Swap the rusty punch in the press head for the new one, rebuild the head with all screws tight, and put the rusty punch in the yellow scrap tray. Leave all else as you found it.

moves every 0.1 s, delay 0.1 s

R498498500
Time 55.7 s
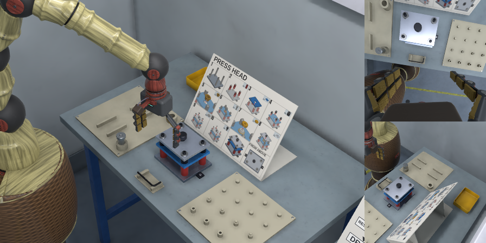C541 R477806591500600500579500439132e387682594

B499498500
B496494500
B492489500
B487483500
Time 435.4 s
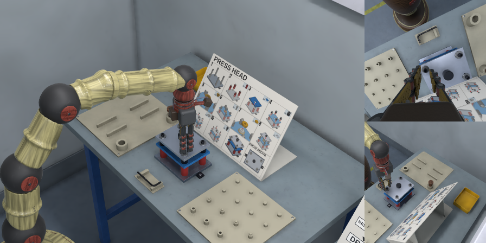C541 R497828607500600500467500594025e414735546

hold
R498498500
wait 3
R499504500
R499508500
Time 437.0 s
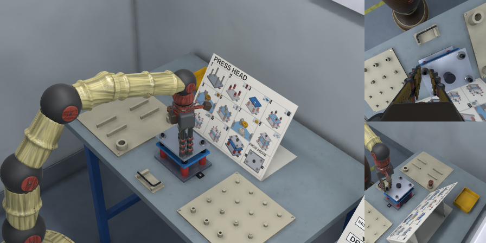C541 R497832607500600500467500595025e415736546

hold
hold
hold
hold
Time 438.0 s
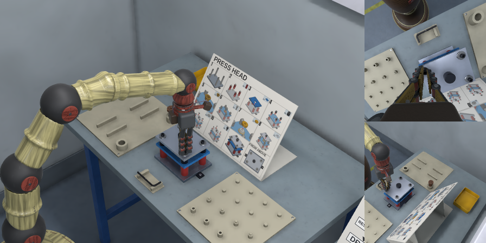C541 R497832607500600500467500595009e415736546

hold
R499499499500524500500
R499499499500548500500
R499499499500557500500
R499499499500558500500
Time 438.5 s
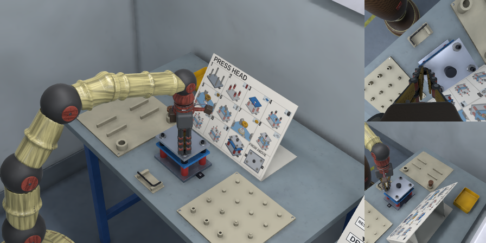C541 R497832607500600500502500600009e415736546

R499499499500558500500
R499499499500558500500
R499499499500558500500
R499499499500558500500
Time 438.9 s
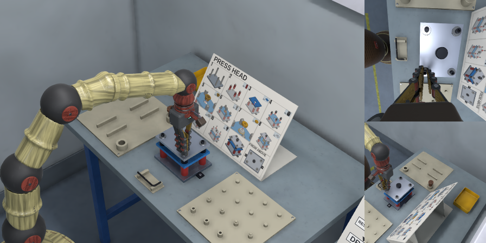C541 R497832607500600500578500563009e415736546

R499499499500558500500
R499499499500558500500
R499499499500558500500
R498499499500558500500
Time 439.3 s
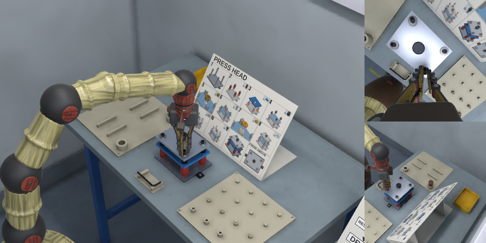C541 R497832607500600500598500481009e415736546

R498499499500558500500
R498499499500558500500
R498499499500558500500
R498499499500558500500
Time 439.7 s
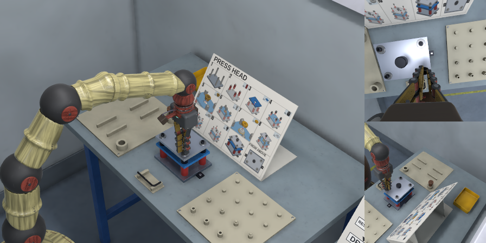C541 R497832607500600500549500413009e415736546

R498499499500558500500
R498499499500558500500
R498499499500558500500
R499499500500558500500
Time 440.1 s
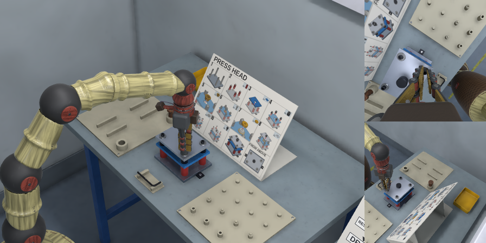C541 R497832607500600500465500407009e415736546

R499499500500558500500
R499499500500558500500
R499499500500558500500
R499499500500557500500
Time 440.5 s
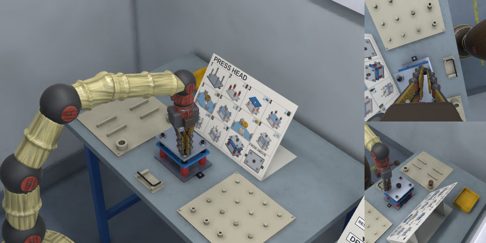C541 R497832607500600500406500467009e415736546

R499499499500557500500
R499499499500554500512
R499499499500535500500
R499499499500514500500
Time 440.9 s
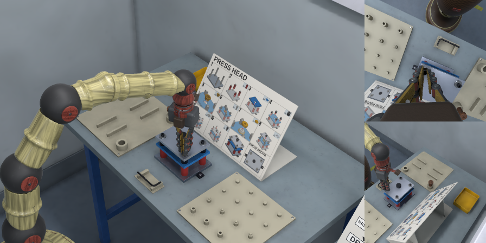C541 R497832607500600500413500549009e415736546

hold
R499499499500501500500
hold
hold
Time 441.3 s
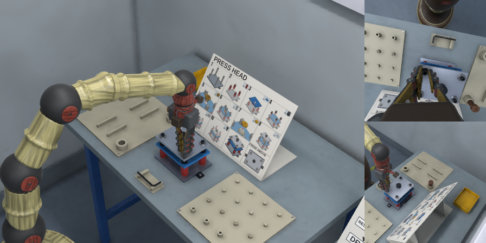C541 R497832607500600500420500560021e415736546

hold
hold
R499499499500475500500
R499499499500451500500
R499499499500443500500
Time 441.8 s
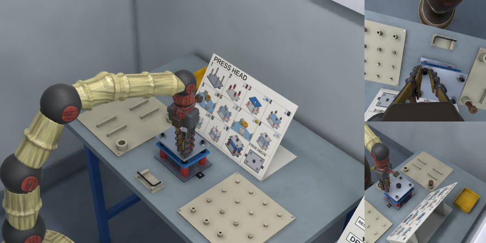C541 R497832607500600500412500548021e415736546

R499498499500442500500
R499498499500442500500
R499498499500442500500
R499498499500442500500
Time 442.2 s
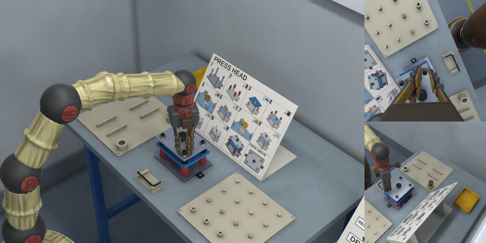C541 R497832607500600500407500464021e415736546

R499498499500442500500
R500498499500442500500
R500498499500442501500
R500499499500442501500
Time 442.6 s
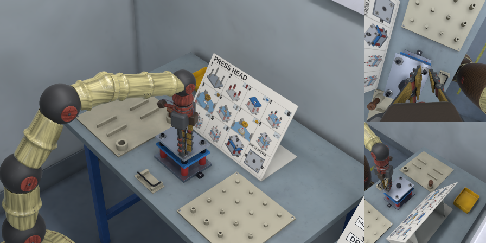C541 R497832607501600500468500405021e415736546

R500499500500441500500
R499499500500441500500
R499498499500442500500
R499498499500442500500
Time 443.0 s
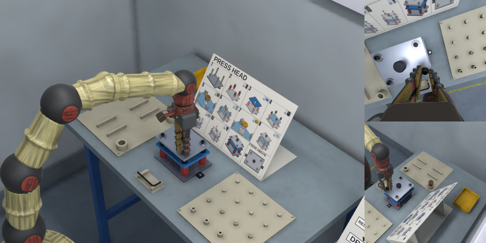C541 R497832607500600500553500415021e415736546

R499498500500442500500
R499498500500442500500
R500498500500442500500
R500499500500442500500
